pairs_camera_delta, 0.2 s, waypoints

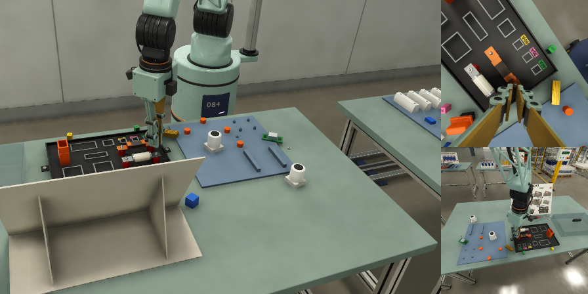R -200 -26 1366, -9 82 56, 38 -50 78, 9. Base. Camera 1617, 10 -82 -56

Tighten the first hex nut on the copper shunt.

position x=-3 y=+1 z=-2 rotation rx=-1.8 ry=+11.3 rz=+8.0 grip=+15 | base forward=+0 left=+0 turn_left=+0.0
